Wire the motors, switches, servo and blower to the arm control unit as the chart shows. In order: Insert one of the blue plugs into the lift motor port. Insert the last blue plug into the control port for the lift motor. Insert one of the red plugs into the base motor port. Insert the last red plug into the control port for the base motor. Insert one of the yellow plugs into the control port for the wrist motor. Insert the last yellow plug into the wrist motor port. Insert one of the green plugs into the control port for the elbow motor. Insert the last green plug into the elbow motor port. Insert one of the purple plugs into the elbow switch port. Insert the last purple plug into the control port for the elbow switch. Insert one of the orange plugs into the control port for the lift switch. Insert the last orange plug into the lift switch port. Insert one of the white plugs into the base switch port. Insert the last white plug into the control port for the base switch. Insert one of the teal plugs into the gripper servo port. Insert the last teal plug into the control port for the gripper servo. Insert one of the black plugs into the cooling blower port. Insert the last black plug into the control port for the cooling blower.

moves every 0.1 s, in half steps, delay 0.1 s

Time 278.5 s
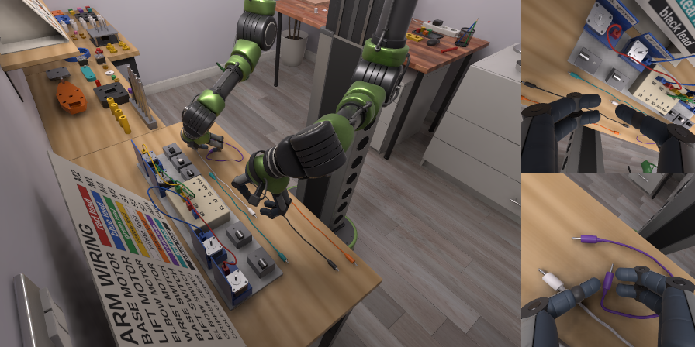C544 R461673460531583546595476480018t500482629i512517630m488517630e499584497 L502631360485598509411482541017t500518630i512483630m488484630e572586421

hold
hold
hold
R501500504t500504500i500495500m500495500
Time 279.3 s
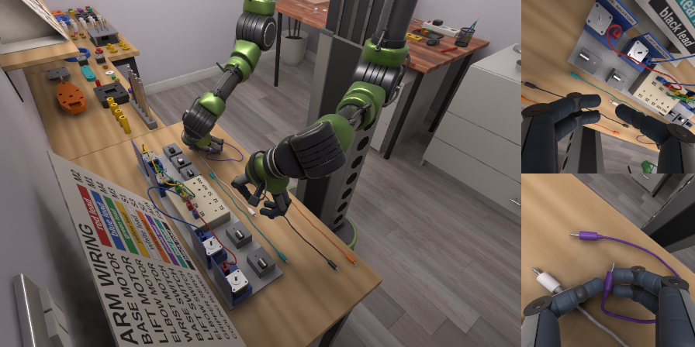C544 R461674460530584546595476480008t500487629i512512630m488512630e499584497 L502631360485598509411482541017t500518630i512483630m488484630e572586421

Rt500505500i500495500
Rt500499500i500495500m500501500
Ri500495500m500501499
Rt500504498i500499499m500496498
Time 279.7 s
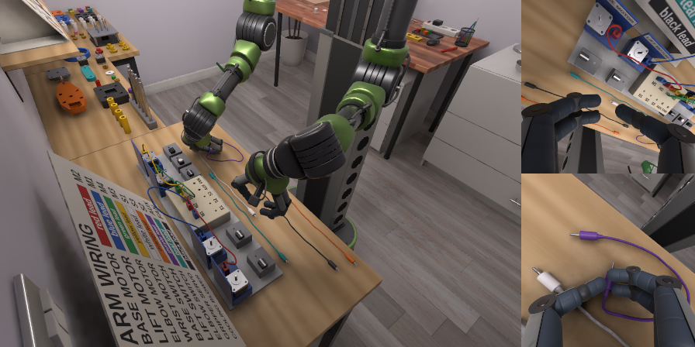C544 R461674460530584546595476480003t500488629i512506631m488511631e499584497 L502631360485598509411482541017t500518630i512483630m488484630e572586421

Rt500511493i500495496m500491495
Rt500515490i500492494m500487493
Rm500486492
Rt500510494i500496497m500486492
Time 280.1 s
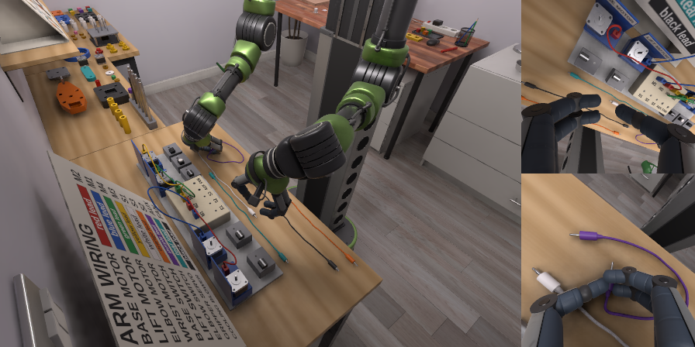C544 R461674460530584546595476480000t500493627i512501627m488512631e499584497 L502631360485598509411482541017t500518630i512483630m488484630e572586421

Rt500506497i500501500m500488494
Rt500504499i500502501m500490495
hold
R501494502
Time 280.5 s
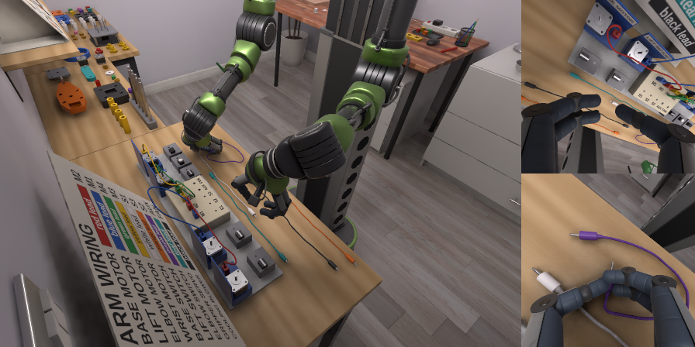C544 R461674460530584546595476480000t500492628i512503627m488511632e499584497 L502631360485598509411482541017t500518630i512483630m488484630e572586421

R501488502
R501476502
R501462502
R501458502
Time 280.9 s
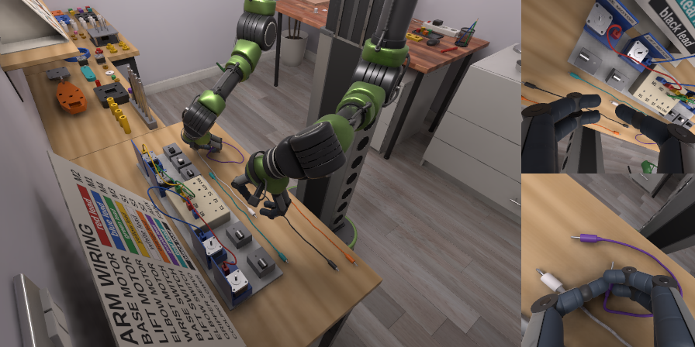C544 R461671460530584546595476480000t500492628i512503628m488511632e500584499 L502631360485598509411482541017t500518630i512483630m488484630e572586421

R501462502m500490494
R502476501
hold
R501494502
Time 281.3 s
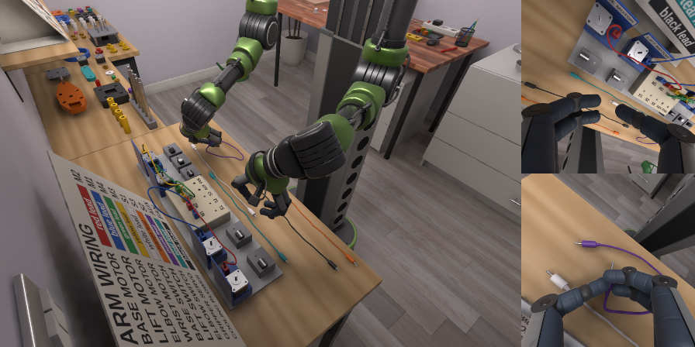C544 R461666460530584546595476480000t500492628i512503628m488511632e502585501 L502631360485598509411482541017t500518630i512483630m488484630e572586421

R501498502
hold
Rt500504498m500489493
R500498500499500502500
R500496500494500508500
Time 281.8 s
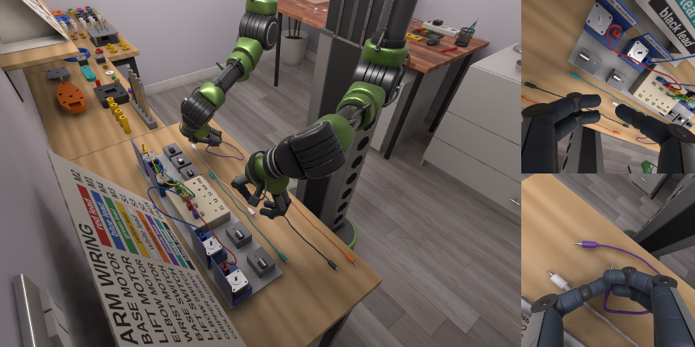C544 R461665460530584546595476480000t500492628i512503628m488511632e502585501 L502631360485598509411482541017t500518630i512483630m488484630e572586421

R499488498486502517500
R499480496477502526500
R498470494467502535500
R497458490458502542500
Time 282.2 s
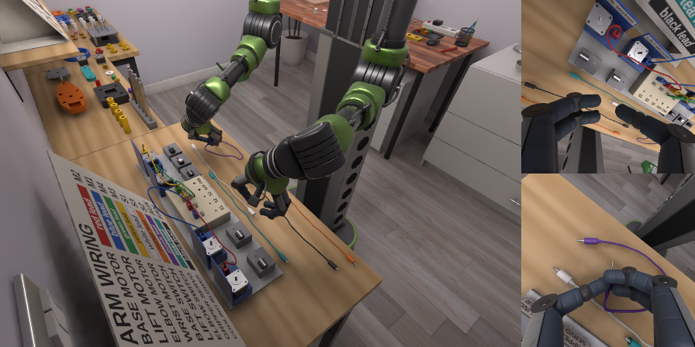C544 R460663458518592535598488481000t500492628i512503628m488511632e507586509 L502631360485598509411482541017t500518630i512483630m488484630e572586421

R496446489453502546500i500499500m500488492
R495438485449504547500t500506497i500498499m500487491
R492436481448504547500t500508496i500497498m500486490
R489438476447502545500t500509495i500496497m500485489
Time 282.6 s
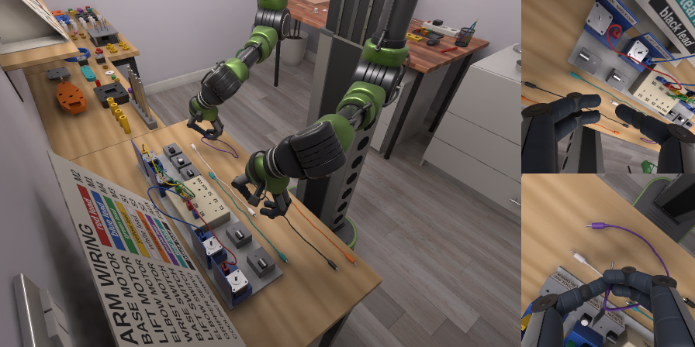C544 R458651454486599502597514479000t500492628i512502627m488511632e514585526 L502631360485598509411482541017t500518630i512483630m488484630e572586421

R481446466444502544500t500511494i500495497m500483488
R473456452443502540500t500512492i500494496m500482486
R467472439440502537500i500495497m500482487
R463488426439500533500t500513492i500494497m500481486
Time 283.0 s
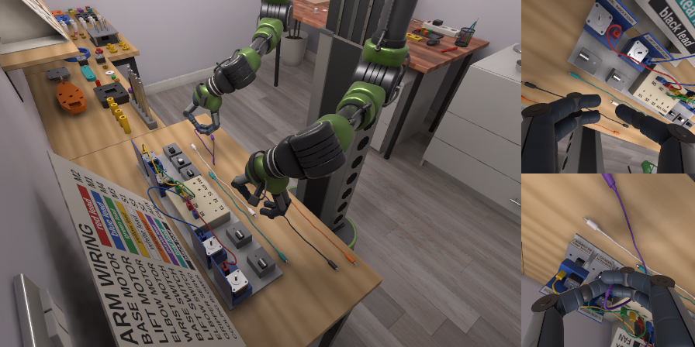C544 R453644446465590474592528471000t500493628i512500627m488511632e517583536 L502631360485598509411482541017t500518630i512483630m488484630e572586421

R463504419440496529500
R467516418442494522500
R475532430450492515500
R483546445459492508500
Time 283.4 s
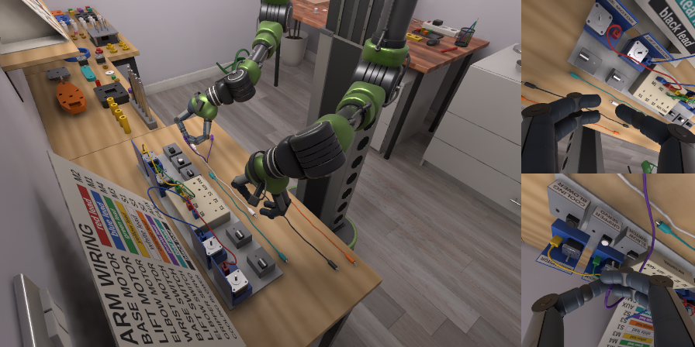C544 R446647430453567442588529463000t500493628i512500627m488511632e516584532 L502631360485598509411482541017t500518630i512483630m488484630e572586421

R491554463472494504500
R496554480484496501500
R500546492491498499500
R499534498t500509496i500498498m500482488
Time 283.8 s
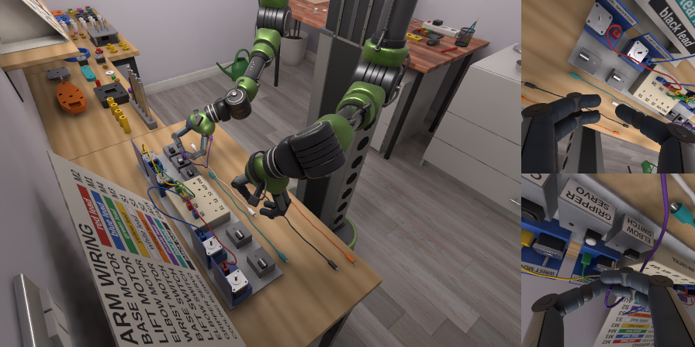C544 R445655426454560434589526462000t500493628i512500627m488511632e514585526 L502631360485598509411482541017t500518630i512483630m488484630e572586421

R501520502t500505499i500501500m500485490
R501508502t500503500i500502501m500486491
Ri500501500m500486490
hold
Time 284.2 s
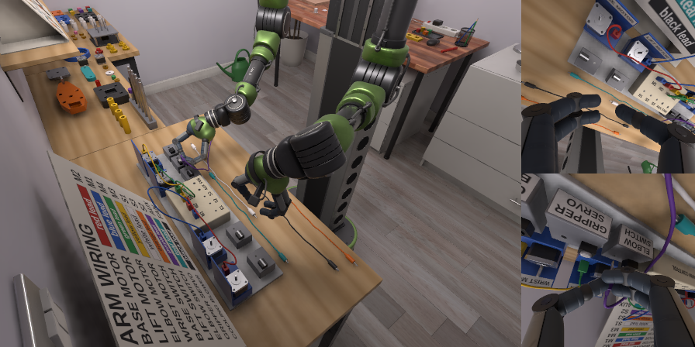C544 R444658426455560434589526462000t500492630i512502628m488511632e513585525 L502631360485598509411482541017t500518630i512483630m488484630e572586421

hold
hold
Rt500505497i500499499
hold
R502498499t500506497m500486489
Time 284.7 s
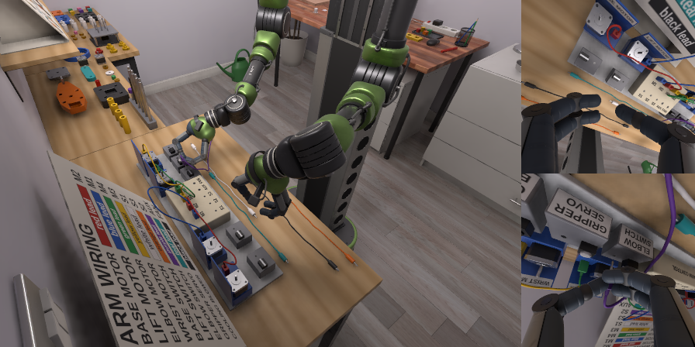C544 R444658426455560434589526462000t500492629i512502628m488511632e513585525 L502631360485598509411482541017t500518630i512483630m488484630e572586421

hold
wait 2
R501500502
R501502502
R501504502498498499500
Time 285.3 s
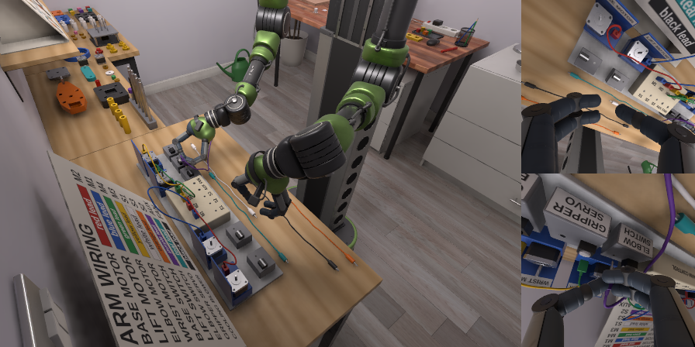C544 R444658426455560434589526462000t500492629i512502628m488511632e513585525 L502631360485598509411482541017t500518630i512483630m488484630e572586421

R501506504495498497500
R501508504
R501508504497500497500
R501506502
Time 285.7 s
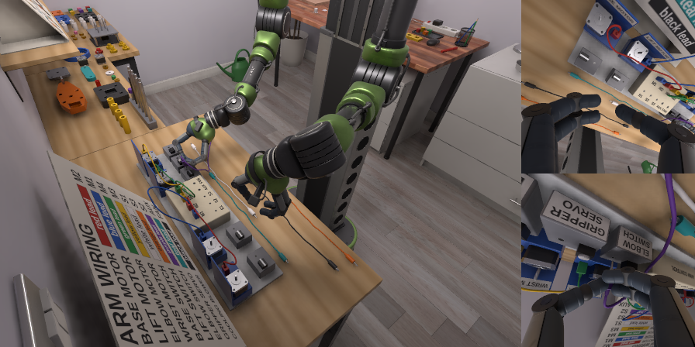C544 R445659426456559432590524462000t500492629i512502628m488511632e513585524 L502631360485598509411482541017t500518630i512483630m488484630e572586421

R501504502
R500504500
hold
R502504501
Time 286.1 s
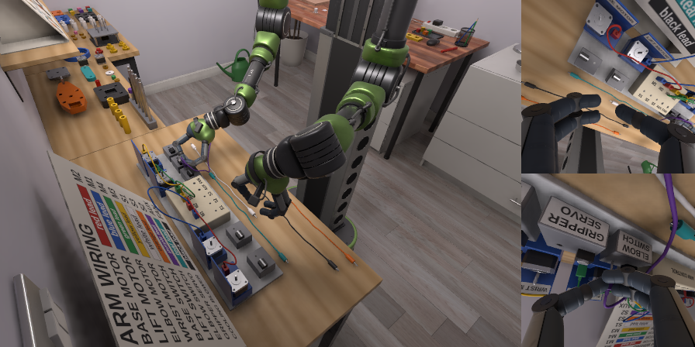C544 R444660426456559432590523462000t500492629i512502628m488511632e513585524 L502631360485598509411482541017t500518630i512483630m488484630e572586421

R502504501
R502506501
R501506502
R501506504i500498499m500485489
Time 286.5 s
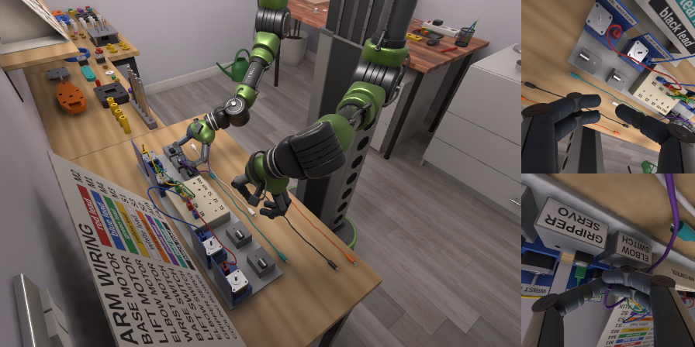C544 R445661425456559432590523462000t500492629i512502628m488511631e513585523 L502631360485598509411482541017t500518630i512483630m488484630e572586421

Rt500508496i500497498m500484488
Rt500510494i500496497m500482486
Rt500511493i500495496
Rt500513492i500494496m500480485
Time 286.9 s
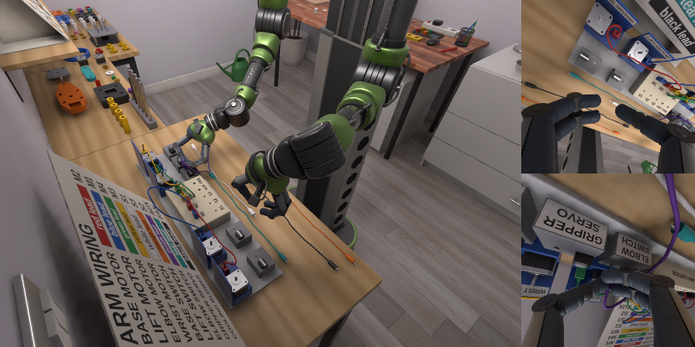C544 R445661425456559432590523462000t500492629i512500627m488511631e513585523 L502631360485598509411482541017t500518630i512483630m488484630e572586421

R501504504
hold
R502506506495500504500m500480484
R504506505492500507500
R504508505499500502500
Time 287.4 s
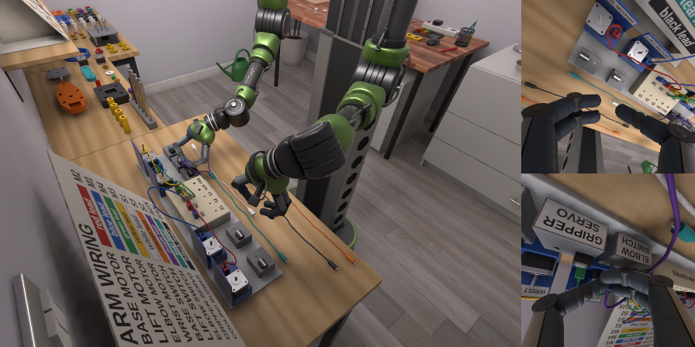C544 R444661425456557431589523462000t500492629i512500627m488511631e513585523 L502631360485598509411482541017t500518630i512483630m488484630e572586421

R502510506509500495500
R501512504519500486500
R501512504525500480500
R502514506529500479500
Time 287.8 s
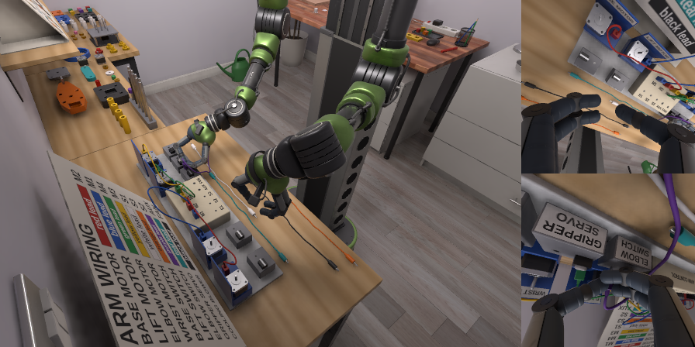C544 R445662426458562434590522463000t500492629i512500627m488511631e513585523 L502631360485598509411482541017t500518630i512483630m488484630e572586421

R502516506529500479500
R504520505526500482500
R504522505519498486500
Rt500516488m500484492
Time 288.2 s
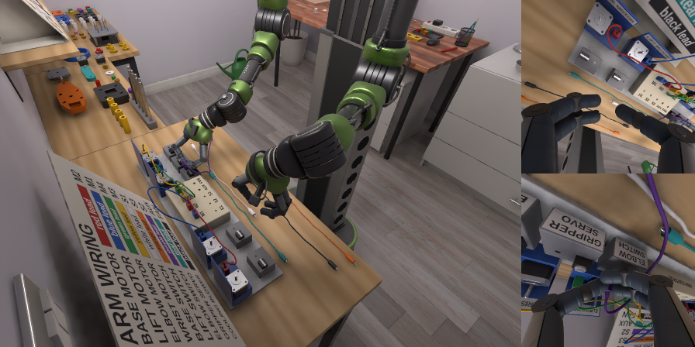C544 R445663426466576445592517466000t500492629i512499627m488511631e512585521 L502631360485598509411482541017t500518630i512483630m488484630e572586421

hold
R502514506503500497500
Rt500515489m500483490
hold
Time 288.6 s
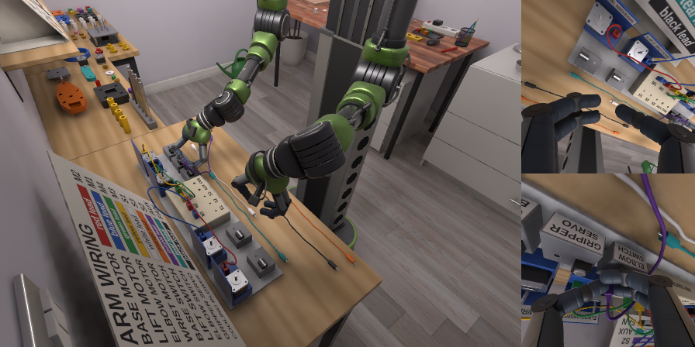C544 R445664426468578446593515467000t500493628i512499626m488512632e512585520 L502631360485598509411482541017t500518630i512483630m488484630e572586421

hold
R503506503500500500500
R501500502t500511493i500497498m500486493
Rt500504498i500499499m500495498
Rt500499500i500501500m500501500
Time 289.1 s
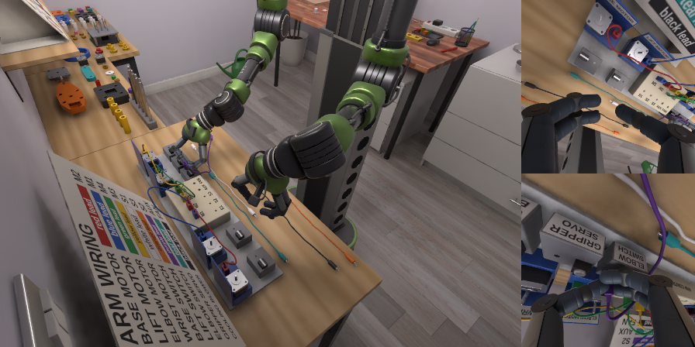C544 R445664426468578446593515467000t500492628i512499626m488512632e512585521 L502631360485598509411482541017t500518630i512483630m488484630e572586421

Rt500498500i500502500m500502500
Rt500496500i500503500m500503500
Rt500495500i500505500m500504500
Rt500491501i500512502m500506499
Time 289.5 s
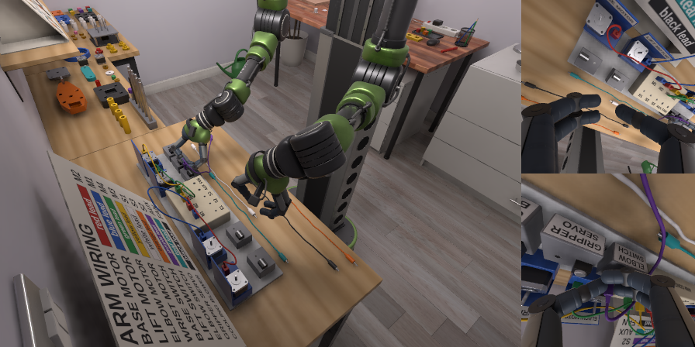C544 R445664426468578446593515467004t500488628i512503626m488515632e512585521 L502631360485598509411482541017t500518630i512483630m488484630e572586421

Rt500492501i500512503m500502499
Rt500496501i500510503
Ri500506503
R501498502501500502500t500501501
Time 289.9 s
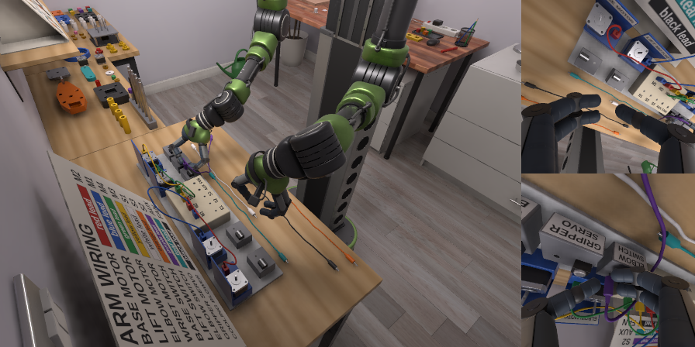C544 R445664426468578446593515467016t500482629i512513629m488517631e512585521 L502631360485598509411482541017t500518630i512483630m488484630e572586421

R501492502507498504500i500503502
R501486502514498506500i500504502
R498480501519496509500i500503501
R498480501519496509500i500501500
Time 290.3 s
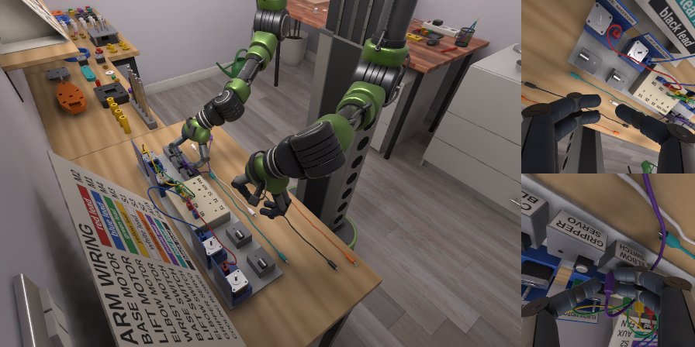C544 R445662426466581453593521470017t500483629i512517631m488517631e512585520 L502631360485598509411482541017t500518630i512483630m488484630e572586421

R498484501
Ri500499499
hold
Rt500504500i500495500m500496500
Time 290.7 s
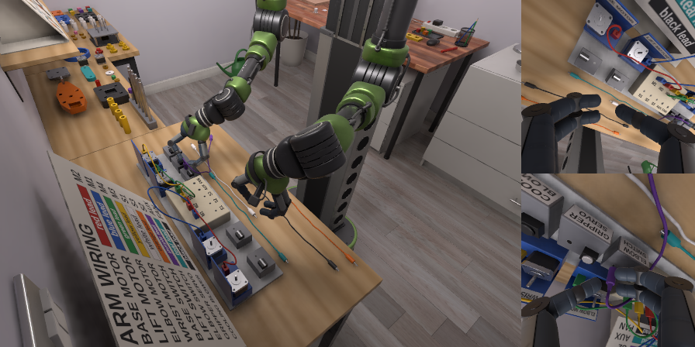C544 R444660426465583456593524472016t500483629i512516631m488517631e511585520 L502631360485598509411482541017t500518630i512483630m488484630e572586421

Rt500505500m500495500
Rt500505500i500495500m500495500
Rt500505500i500495500m500495500
Rt500505500i500495500m500495500
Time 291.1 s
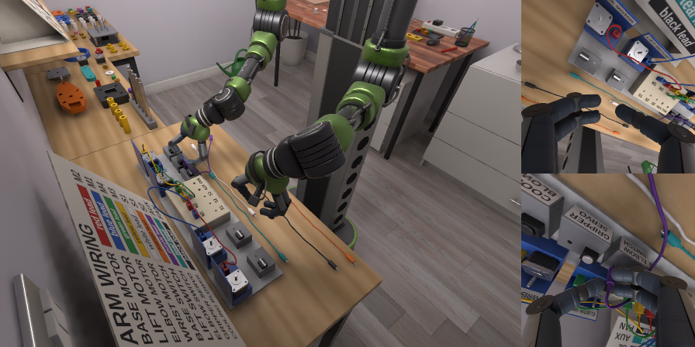C544 R444660426465583456593524472004t500489630i512510631m488511631e511585520 L502631360485598509411482541017t500518630i512483630m488484630e572586421

Rt500505500i500495500m500494500
Rt500501500i500495500m500500499
Rt500504497i500497498m500496497
Rt500511493i500493496m500490494
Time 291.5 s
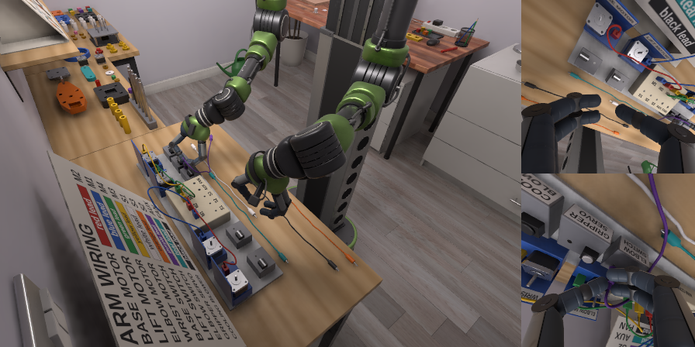C544 R444660426465583456593524472000t500492629i512505630m488510631e511585520 L502631360485598509411482541017t500518630i512483630m488484630e572586421

R501502502t500516489i500490493m500485492
R501506502t500515489i500490494m500485492
R503510503
R503512503t500510493i500494497m500490495
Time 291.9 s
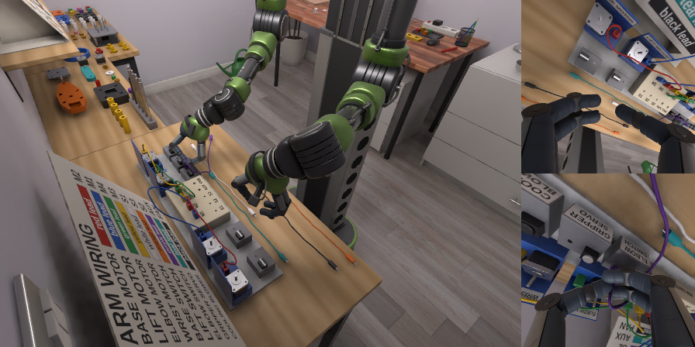C544 R444660426465582456593524471000t500497626i512501627m488505629e511585519 L502631360485598509411482541017t500518630i512483630m488484630e572586421

R506516505t500507496i500496498m500493497
R506518505502500499500t500506498i500497499m500495498
R504522505t500503499i500499500m500497499
R504524505t500501501i500501501m500499500
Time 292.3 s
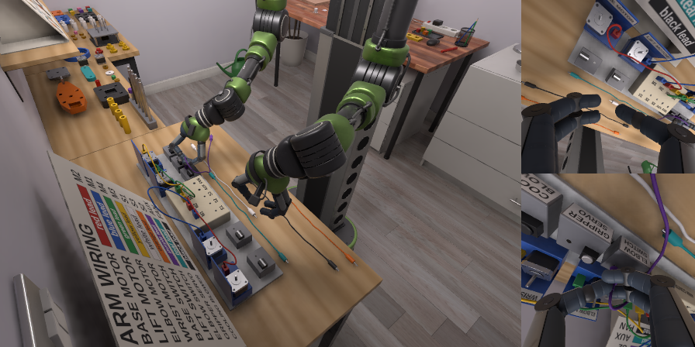C544 R444661426465582456593524472000t500496626i512501627m488504628e511585519 L502631360485598509411482541017t500518630i512483630m488484630e572586421

Rt500500502i500502502m500500501
hold
hold
R500516506
R499508504
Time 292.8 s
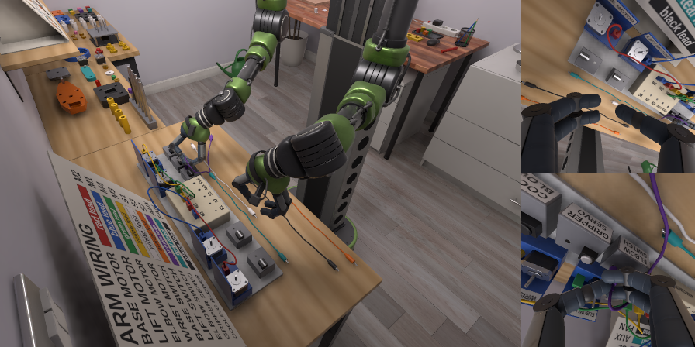C544 R444661426465582456593524472000t500495626i512501627m488503628e511586519 L502631360485598509411482541017t500518630i512483630m488484630e572586421

R497506505
hold
R499512502
R501516502
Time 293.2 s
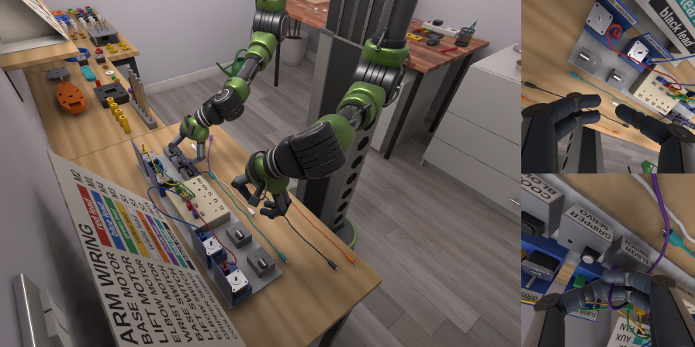C544 R444660426465583456593524472000t500495627i512502628m488504629e511586519 L502631360485598509411482541017t500518630i512483630m488484630e572586421

R503520503
R503522503
R503524503
R501524504
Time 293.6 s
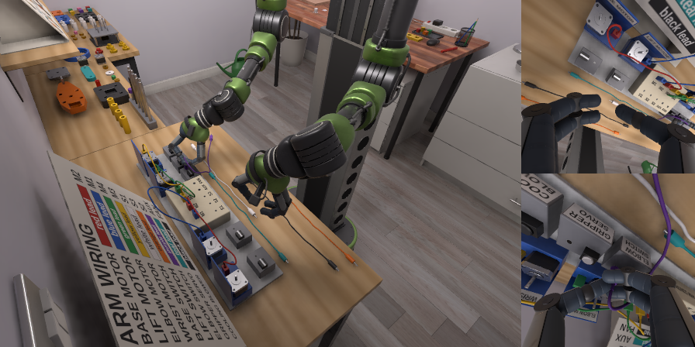C544 R444661426465583456593524472000t500495627i512502628m488504628e511586518 L503631360485598509411482541017t500518630i512483630m488484630e572586421

R501522504
hold
hold
R501508504
R501500502i500502502m500501501
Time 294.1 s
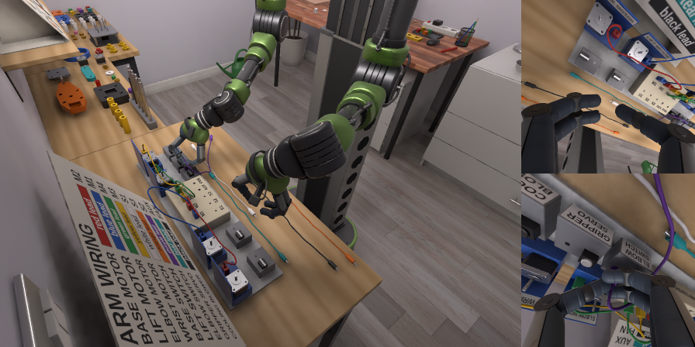C544 R444662426465583456593524472000t500495627i512502628m488504629e511586518 L502631360485598509411482541017t500518630i512483630m488484630e572586421

Rt500498501i500505502m500504501
R502500501t500492501i500511502m500509501
Rt500487501i500513502m500512501
Rt500489501i500515503m500512501
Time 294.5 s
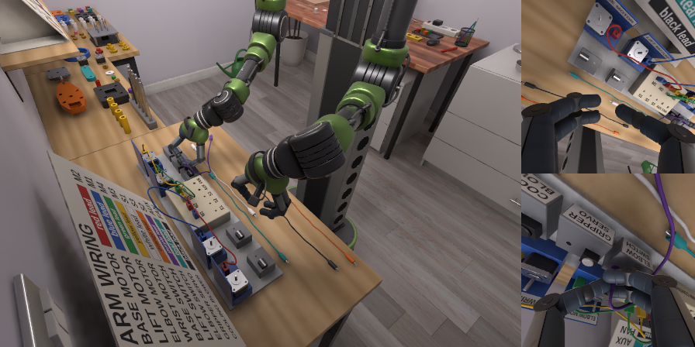C544 R443662426465583456593524472001t500489629i512505627m488509629e511586518 L502631360485598509411482541017t500518630i512483630m488484630e572586421

Ri500515505m500511502
R506502500i500516505m500510502
R504502501499500502500i500512504
R502498499i500501500m500500501
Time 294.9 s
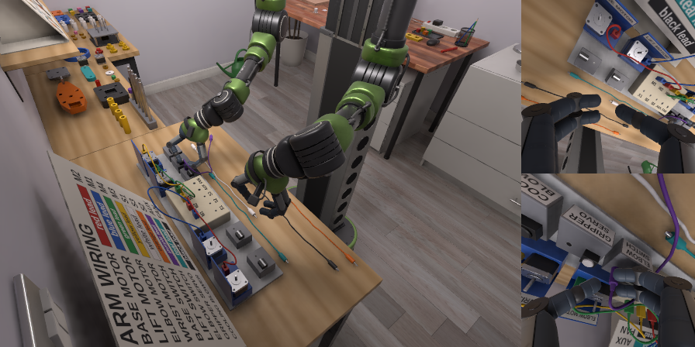C544 R444662426465583456593524472020t500482629i512519631m488519630e511586518 L502631360485598509411482541017t500518630i512483630m488484630e572586421

R503492503i500497499m500498500
R504482507i500496499m500497500
R506462513i500497500
R510442520502498499500
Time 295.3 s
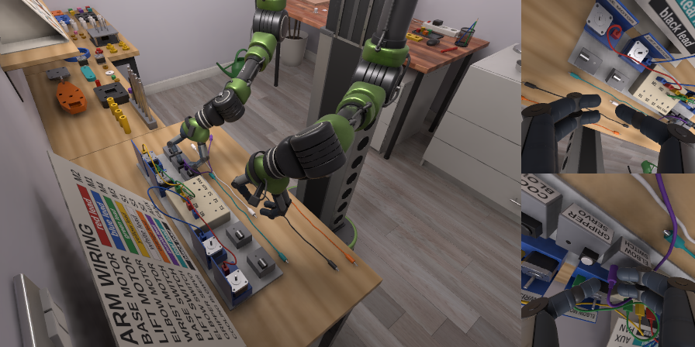C544 R444660426465583456593525472019t500482629i512518630m488518631e512585520 L502631360485598509411482541017t500518630i512483630m488484630e572586421

R516426531511496501500
R519418542519492500500
R521422556532488501500
R521434569544484499500
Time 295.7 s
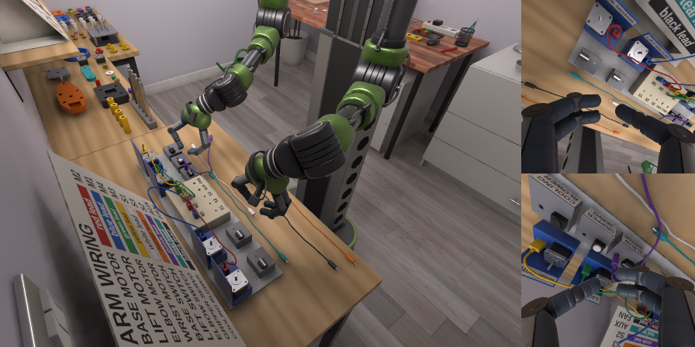C544 R447647432466586461594526476018t500482629i512517631m488517631e515584528 L502631360485598509411482541017t500518630i512483630m488484630e572586421

R522452579556480498500
R521470588563476493500
R522484594568474490500
R522496594569472487500
